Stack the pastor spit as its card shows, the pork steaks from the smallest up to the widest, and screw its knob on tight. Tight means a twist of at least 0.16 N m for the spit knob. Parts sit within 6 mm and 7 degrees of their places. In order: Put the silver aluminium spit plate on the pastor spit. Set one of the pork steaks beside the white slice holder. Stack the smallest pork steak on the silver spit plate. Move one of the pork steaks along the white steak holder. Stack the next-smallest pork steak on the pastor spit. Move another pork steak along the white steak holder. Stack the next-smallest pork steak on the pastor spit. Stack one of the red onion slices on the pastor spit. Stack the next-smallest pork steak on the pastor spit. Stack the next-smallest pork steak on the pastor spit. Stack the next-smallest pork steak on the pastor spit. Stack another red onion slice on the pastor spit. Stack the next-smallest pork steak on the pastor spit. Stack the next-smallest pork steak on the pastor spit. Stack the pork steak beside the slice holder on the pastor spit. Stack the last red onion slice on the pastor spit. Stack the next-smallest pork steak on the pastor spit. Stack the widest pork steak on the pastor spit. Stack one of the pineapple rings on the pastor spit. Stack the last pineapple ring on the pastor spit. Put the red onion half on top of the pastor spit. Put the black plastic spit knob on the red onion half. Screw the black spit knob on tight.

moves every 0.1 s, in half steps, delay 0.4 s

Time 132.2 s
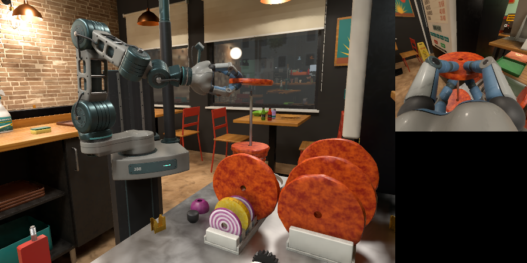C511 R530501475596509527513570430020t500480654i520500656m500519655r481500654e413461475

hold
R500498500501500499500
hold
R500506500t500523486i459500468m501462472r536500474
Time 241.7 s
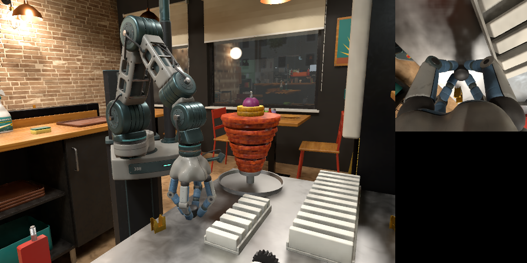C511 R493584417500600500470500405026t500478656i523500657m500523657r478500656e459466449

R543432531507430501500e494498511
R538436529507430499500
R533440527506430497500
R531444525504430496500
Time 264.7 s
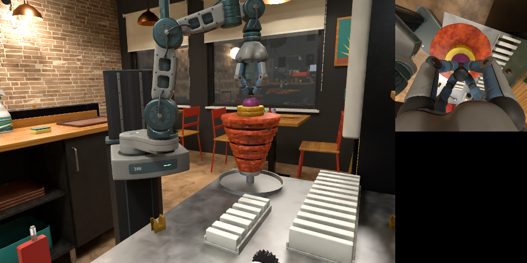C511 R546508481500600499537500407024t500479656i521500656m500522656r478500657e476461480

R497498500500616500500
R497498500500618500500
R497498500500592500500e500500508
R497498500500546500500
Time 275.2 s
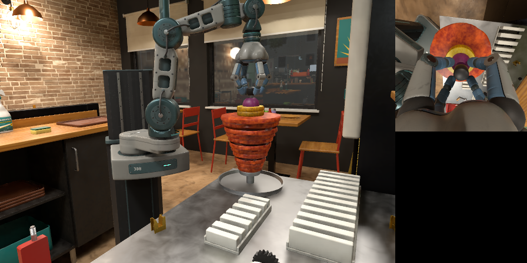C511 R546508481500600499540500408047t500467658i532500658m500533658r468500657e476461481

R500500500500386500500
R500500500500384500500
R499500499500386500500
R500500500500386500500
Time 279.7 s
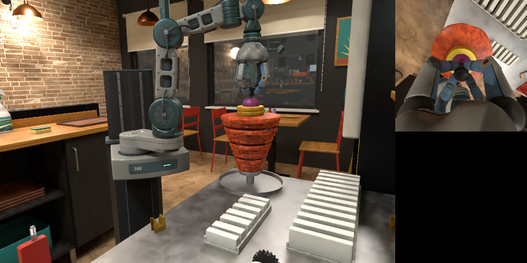C511 R546509481500600500422500437025t500479657i522500657m500523657r478500657e476460485

Rt500530482m501453465r542500468
R496498499500512500500
hold
hold
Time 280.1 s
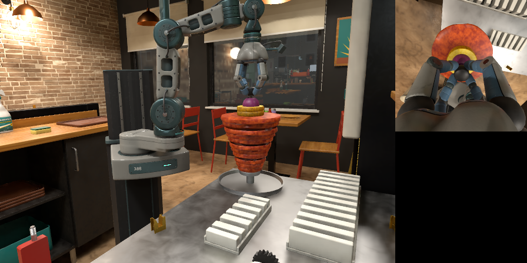C511 R546509481500600500409500459026t500479657i522500657m500524658r477500657e476460486

Rt500524487i465500477m501462476r534500478
Rt500508496i487500494m500486494r513500494
Rt500499500i501500500m500501500r499500500
Rt500497500i503500500m500503500r497500500
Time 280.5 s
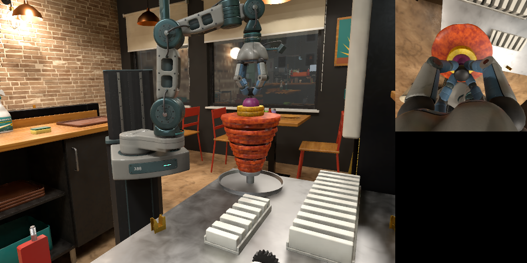C511 R546509481500600500409500458026t500479657i522500657m500524658r477500657e476460486

Rt500495500i505500500m500504500r495500500
Rt500483500i516500500m500515499r483500500
Rt500482499i516500499m500513499r485500500
Rt500488500i510500500m500509499r491500500
R500500500t500498500
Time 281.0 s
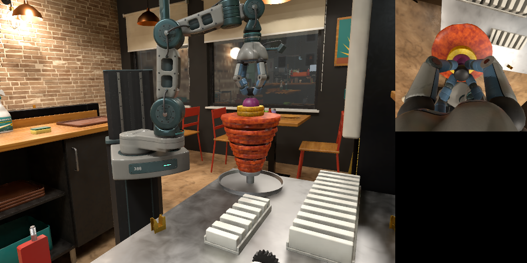C511 R546508481500600500408500461032t500476658i525500658m500527658r475500657e476460486

hold
R500496500t500502500
R500474500
R493454501500498500500
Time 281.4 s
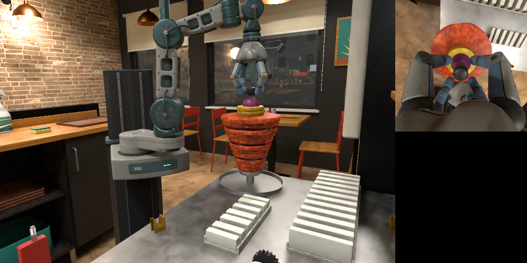C511 R545508481500600500407500463062t500458657i540500657m500539658r460500657e475460486

R462452513500484500500
R425464528500468500500
R403476536500458500500
R401486538501456501500
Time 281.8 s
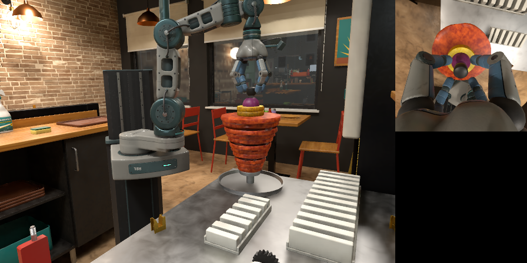C511 R545505481500600500407500463061t500460657i540500658m500540657r460500657e476460486

R420492531500462503500e432510484
R442494522500474503500e455510483
R469498509501486501500e477506492
R490500504
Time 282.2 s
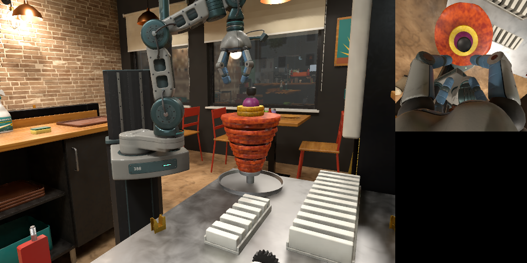C511 R530498487501600500418500443061t500460657i540500658m500540657r460500657e465460487

hold
R500500500
hold
hold
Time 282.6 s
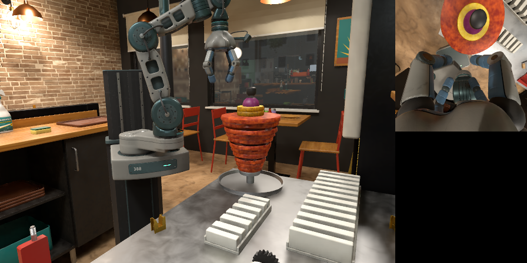C511 R520497490501600500429500430061t500460657i540500658m500540657r460500657e454463484

hold
hold
hold
hold
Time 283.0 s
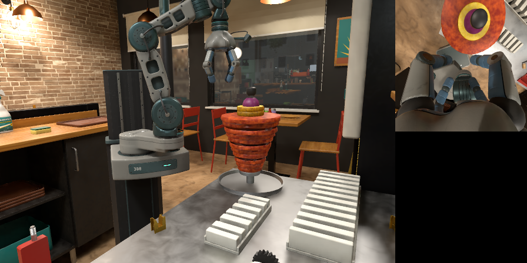C511 R520497490500600500429500430061t500460657i540500658m500540657r460500657e454463484

hold
hold
hold
hold
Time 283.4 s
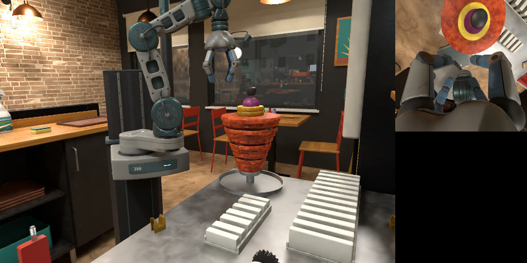C511 R520497490500600500429500430061t500460657i540500658m500540657r460500657e454462484

done
